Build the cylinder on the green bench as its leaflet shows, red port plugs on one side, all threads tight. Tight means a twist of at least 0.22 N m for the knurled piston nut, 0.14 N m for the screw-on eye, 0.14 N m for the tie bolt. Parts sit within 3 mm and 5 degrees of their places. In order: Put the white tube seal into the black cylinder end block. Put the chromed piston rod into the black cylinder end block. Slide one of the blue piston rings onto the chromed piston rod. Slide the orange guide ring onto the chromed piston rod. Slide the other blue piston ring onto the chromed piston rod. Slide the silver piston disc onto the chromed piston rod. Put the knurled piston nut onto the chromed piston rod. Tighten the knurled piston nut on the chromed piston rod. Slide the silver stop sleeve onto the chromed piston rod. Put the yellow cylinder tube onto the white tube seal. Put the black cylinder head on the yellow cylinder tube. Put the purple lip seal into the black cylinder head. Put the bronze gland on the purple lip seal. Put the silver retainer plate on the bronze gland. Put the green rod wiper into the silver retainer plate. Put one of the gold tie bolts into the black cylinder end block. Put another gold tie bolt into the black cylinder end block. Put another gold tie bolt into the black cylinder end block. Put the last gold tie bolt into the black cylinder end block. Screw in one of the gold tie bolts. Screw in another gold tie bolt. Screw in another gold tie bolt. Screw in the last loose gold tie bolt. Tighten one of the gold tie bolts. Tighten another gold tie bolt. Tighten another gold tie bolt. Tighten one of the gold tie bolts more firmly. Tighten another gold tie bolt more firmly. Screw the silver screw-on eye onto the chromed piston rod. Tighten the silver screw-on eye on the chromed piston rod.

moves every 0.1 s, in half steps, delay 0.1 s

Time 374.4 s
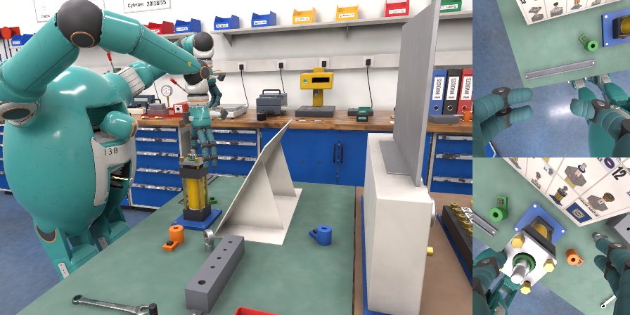C515 R470564480499600501543501410109t500437646i512563647m488563647e420478432 L469540557500600500444500417041t500530629i512472630m488472630e443482627

R431498466t500499500e459468454
R463498454t500497500
R511498474t500497500
R525498502
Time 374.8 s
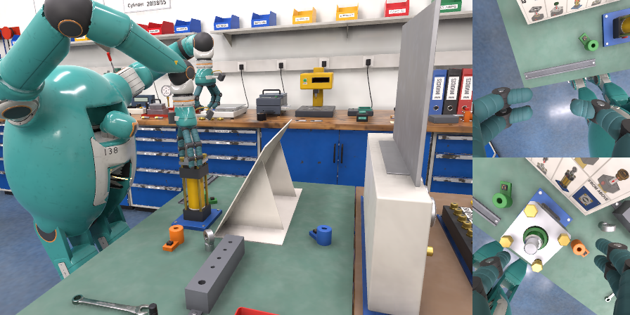C515 R461563478500600500543500410108t500439646i512563647m488563647e415473428 L468540557500600500444500417041t500530629i512472630m488472630e443482627

R513500519
R509500524t500499499
R518500523t500497499
R528500512t500497499
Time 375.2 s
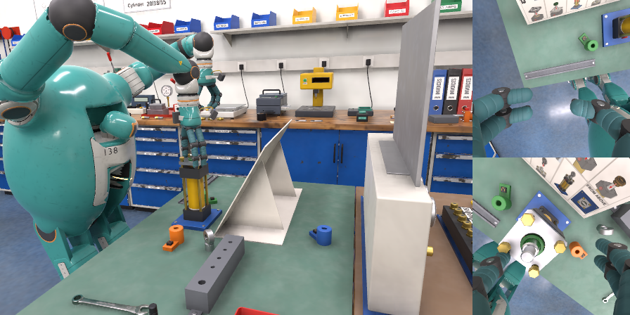C515 R463564480499600500545500411108t500438646i512563647m488563647e417475430 L468540557500600500444500417041t500530629i512472630m488472630e443482627

R528500499
R522500486
R514500477t500504501
R512500477t500506502
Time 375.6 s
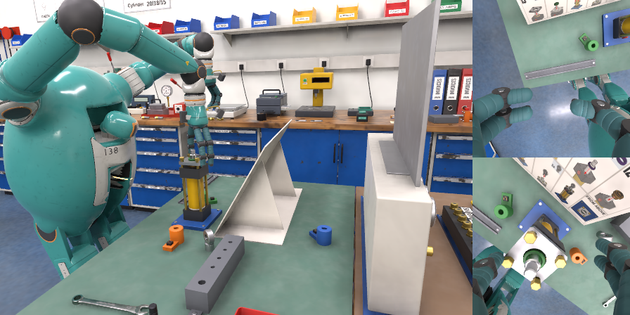C515 R468563481499600501544501410115t500431644i512563647m488563647e419477432 L469540557500600500444500417041t500530629i512472630m488472630e443482627

R511504485t500509502
R504506518t500510502
R488504547t500508502e511492535
R454500516e485474499
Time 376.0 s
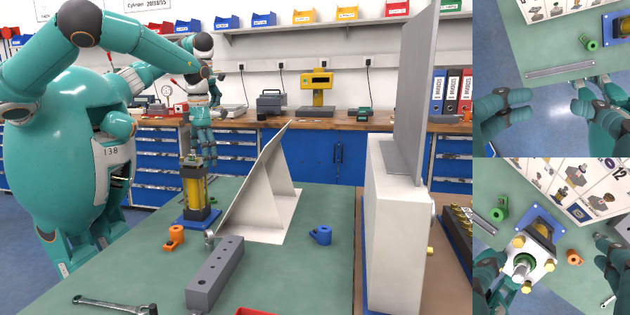C515 R470564480499600501543501410109t500437645i512563647m488563647e420478432 L469540557500600500444500417041t500530629i512472630m488472630e443482627

R427498467t500499500e459468454
R445500462t500497499
R481498483t500497499
hold
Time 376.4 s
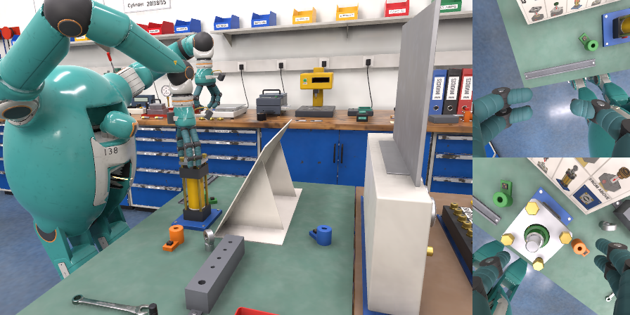C515 R459563479500600500544500410108t500438646i512563647m488563647e415473428 L468539557500600500444500417041t500530629i512472630m488472630e443482627

hold
hold
hold
R519500494
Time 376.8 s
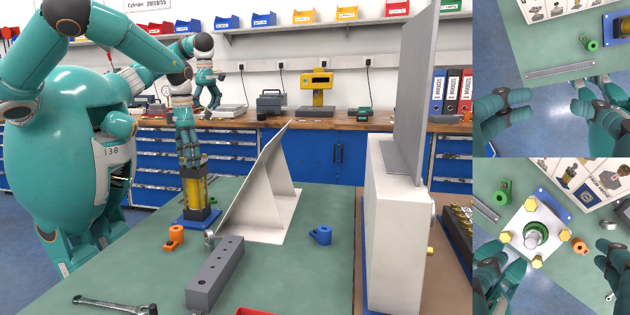C515 R459564479500600500544500410110t500436645i512563647m488563647e415473427 L469540557500600500444500417041t500530629i512472630m488472630e443482627

R537502491
R527502503
R509500516
R511498523
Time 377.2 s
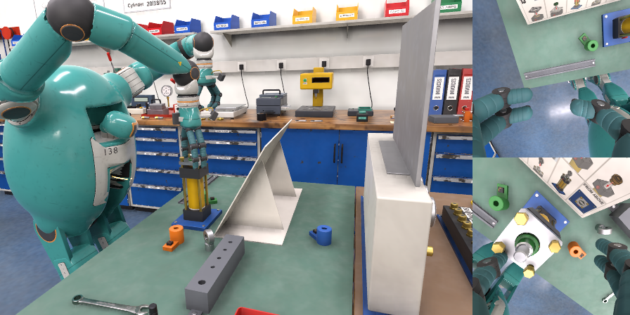C515 R464564478499600500544501410110t500436645i512563647m488563647e417475428 L469540557500600500444500417041t500530629i512472630m488472630e443482627

R518498523
R527498513
R528498497t500502501
R520500484
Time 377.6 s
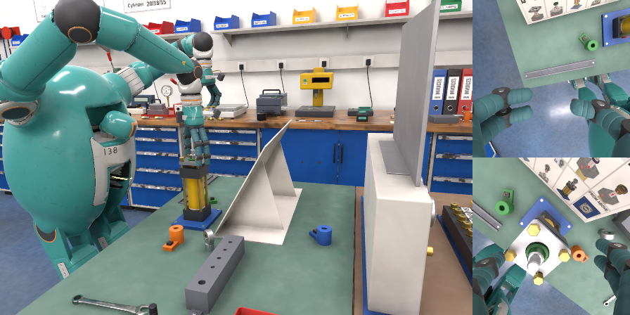C515 R466564482499600500545501411113t500433644i512563647m488563647e419476431 L468540557500600500444500417041t500530629i512472630m488472630e443482627

R512500479t500505502
R510500478t500507502
R511502485t500509502
R504504518t500510502e509496522
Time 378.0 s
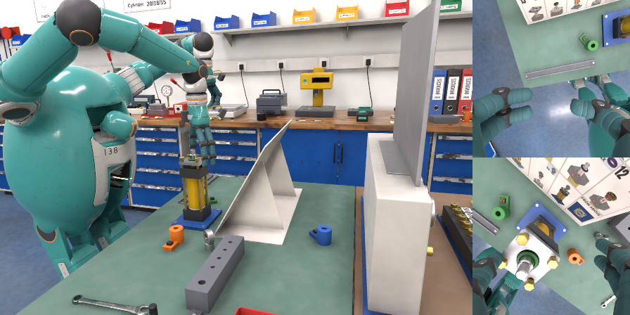C515 R470563479500600501543501410115t500431645i512563647m488563647e419477430 L469540557500600500444500417041t500530629i512472630m488472630e443482627

R488504549
R454502518t500499500
R433500469
R466500457t500497499
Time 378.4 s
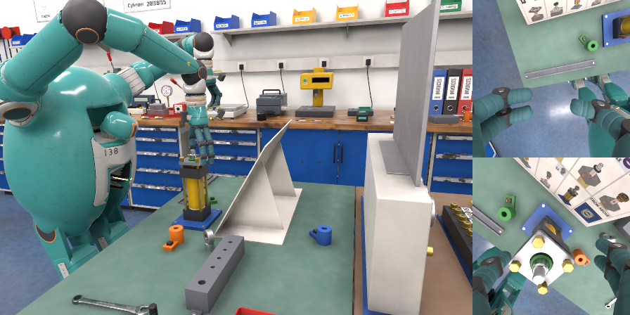C515 R466564483500600500544500410107t500439646i512563647m488563647e419475433 L469540557500600500444500417041t500530629i512472630m488472630e443482627

R513500475
R523500501
R512500521t500499500
R510498527
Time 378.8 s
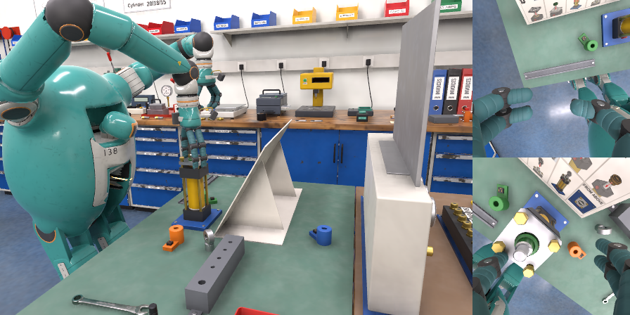C515 R464564478499600500544500410109t500437645i512563647m488563647e417475428 L469540557500600500444500417041t500530629i512472630m488472630e443482627

R519500525
R529500514t500497500
R528500497t500501500
R520500484e501500503
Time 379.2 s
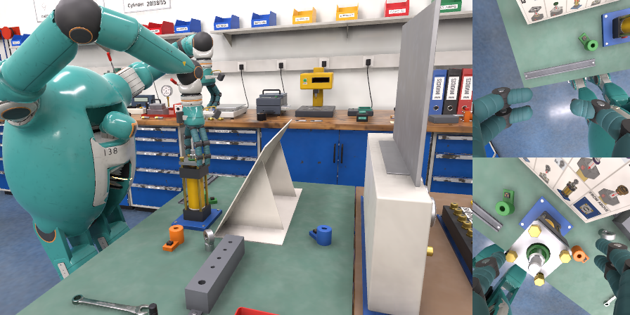C515 R466564482499600500544501410113t500433645i512563647m488563647e419476432 L469540557500600500444500417041t500530629i512472630m488472630e443482627

R510500478t500504501e497498497
R509500480t500505501
R508502488t500507502
R500504523t500506501
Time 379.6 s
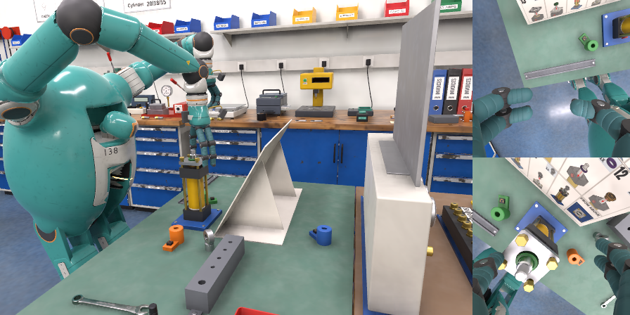C515 R470563479500600501543501410114t500432645i512563647m488563647e419477431 L469540557500600500444500417041t500530629i512472630m488472630e443482627

R494502555t500504501
R495502547t500501500
Rt500499500
Rt500498500
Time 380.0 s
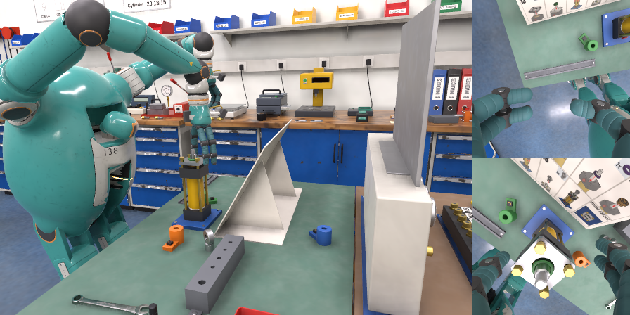C515 R470564486500600500544500410108t500438646i512563647m488563647e422477436 L469540557500600500444500417041t500530629i512472630m488472630e443482627

hold
R498496499
R497478501
R500460500
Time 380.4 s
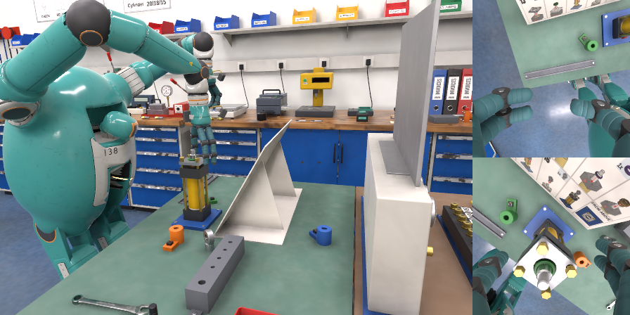C515 R470564486500600500544500410110t500436646i512563647m488563647e422477436 L469540557500600500444500417041t500530629i512472630m488472630e443482627

R501458498500496500500
R501466498500490500500
R501478496500476500500
R502490494500462500500e498500495
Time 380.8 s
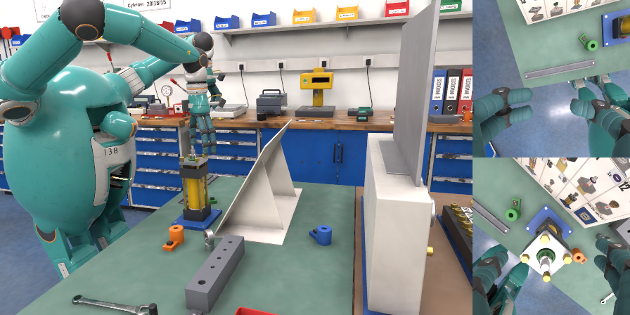C515 R470555486500600500547500412110t500436646i512563647m488563647e419474435 L469540557500600500444500417041t500530629i512472630m488472630e443482627

R502498494500450500500
R502500494500438500500
R501502492500434500500
R501500492500434500500
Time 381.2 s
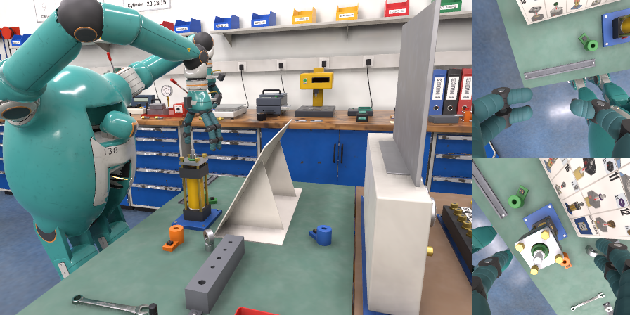C515 R470554485500600500576500435110t500436646i512563647m488563647e420476433 L469540557500600500444500417041t500530629i512472630m488472630e443482627

R503500492500434500500e501512490
R503500492500434500500e503510492
R502500494500432500500e503512491
R500502494500432500500
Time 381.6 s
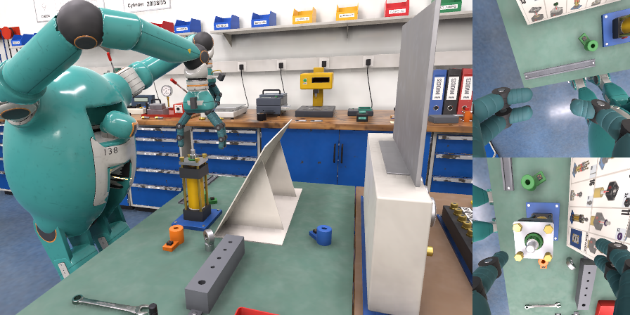C515 R470554483500600500597500474110t500436646i512563647m488563647e420479430 L469540557500600500444500417041t500530629i512472630m488472630e443482627

R500500494500434500500
R502502494500438500500
R501506496500452500500
R501514498500470500500
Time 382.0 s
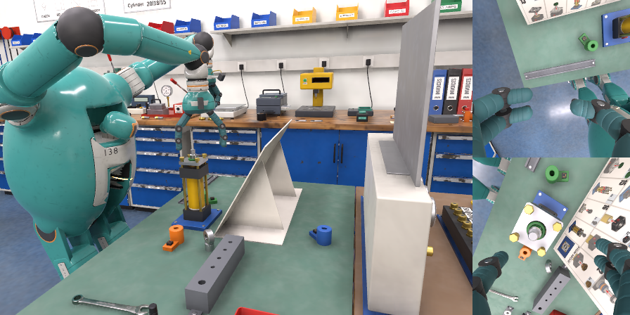C515 R470554482500600500595500530110t500436646i512563647m488563647e421483427 L469540557500600500444500417041t500530629i512472630m488472630e443482627

R501524498500486500500
R500534500e504510501
R500536500
R500532500
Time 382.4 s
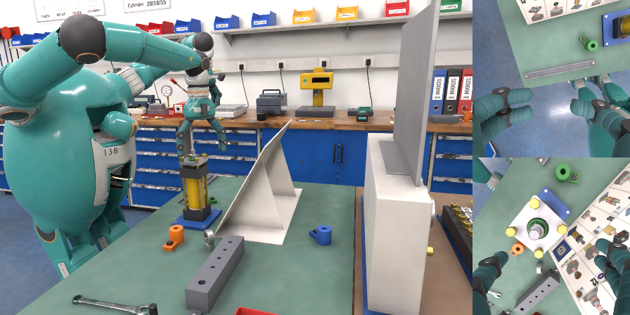C515 R470559481500600500590500543110t500436646i512563647m488563647e422486427 L469540557500600500444500417041t500530629i512472630m488472630e443482627

R498524499
hold
hold
hold
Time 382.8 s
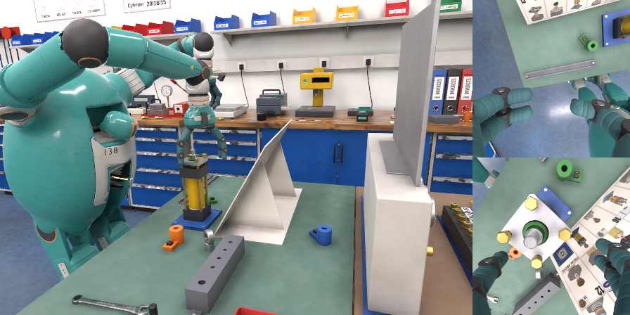C515 R470564481500600500590500543110t500436646i512563647m488563647e422488427 L469540557500600500444500417041t500530629i512472630m488472630e443482627

hold
hold
R502500501
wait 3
R506500521
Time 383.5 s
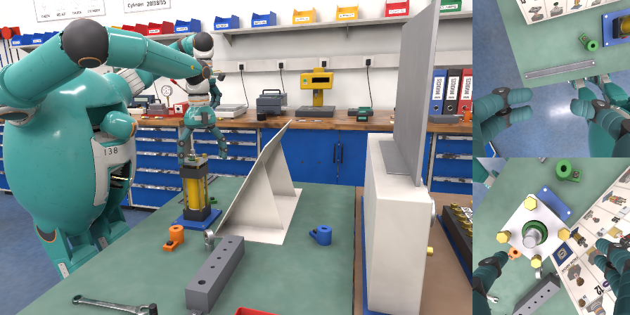C515 R471564481500600500590500543110t500436646i512563647m488563647e422488427 L469540557500600500444500417041t500530629i512472630m488472630e443482627

R510500539
R499500529
R482498511
R475500511t500501500
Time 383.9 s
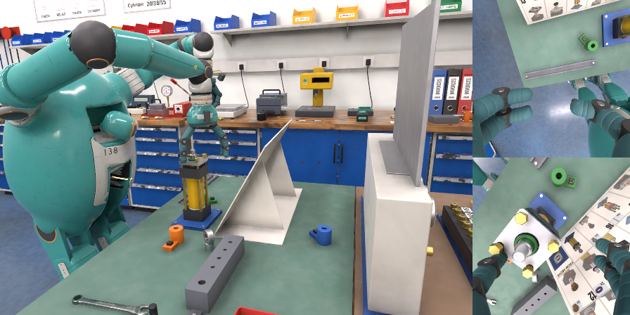C515 R472564486500600500590500544111t500435646i512563647m488563647e424488431 L469540557500600500444500417041t500530629i512472630m488472630e443482627

R475500519t500498499
R484500528
R498498531
R512498521
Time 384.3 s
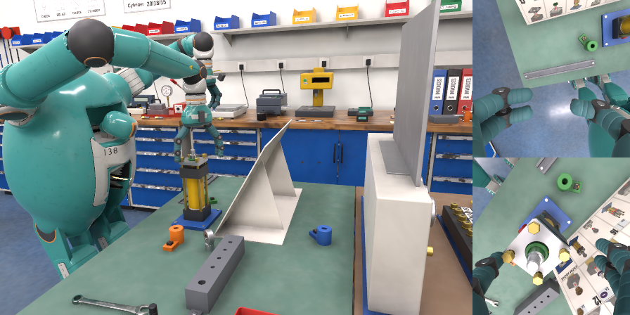C515 R467564488500600500590500544114t500432645i512563647m488563647e424488430 L468540557500600500444500417041t500530629i512472630m488472630e443482627

R521500512t500505501
R522500510t500506501
R514498509t500508502e505496516
R477500500t500506502e492484493
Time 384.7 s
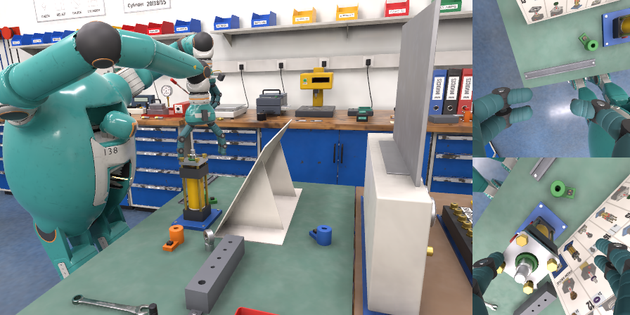C515 R470564493499600500590500543113t500433644i512563647m488563647e426489435 L468540557500600500444500417041t500530629i512472630m488472630e443482627

R448502486t500502501
R485502451t500499500
R538500426
R546502463t500498500
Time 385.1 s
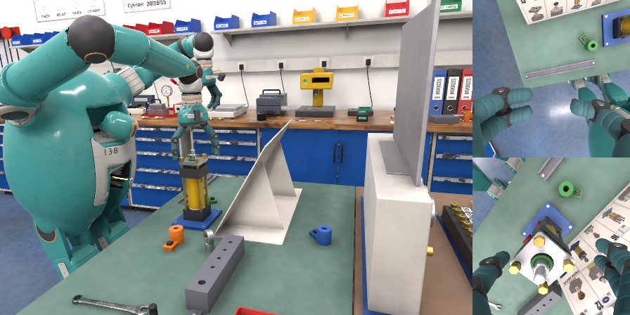C515 R466564489500600500590500543108t500438646i512563647m488563647e423486430 L468540557500600500444500417041t500530629i512472630m488472630e443482627

R525502515t500499500
R497500527
R480500514
R477502511
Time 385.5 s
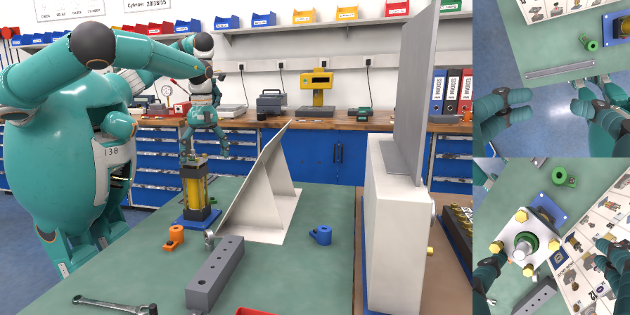C515 R471564486499600500590500543111t500436646i512563647m488563647e424489430 L469540557500600500444500417041t500530629i512472630m488472630e443482627

R478502520t500498499e499488508
R488500530
R500498530
R512498521t500505501
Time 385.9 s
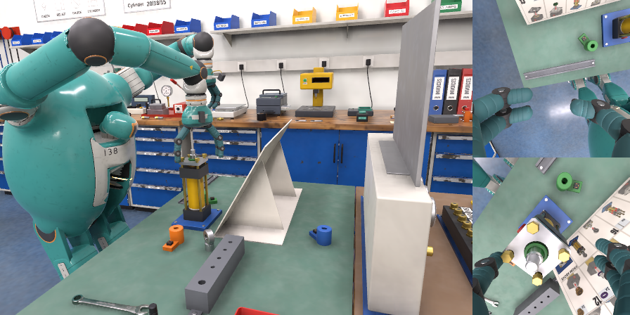C515 R468564488499600500590501544115t500432644i512563647m488563647e424487431 L469540557500600500444500417041t500530629i512472630m488472630e443482627

R521498513t500507502
R521498512t500508502
R516498510t500510503
R480500502t500509502
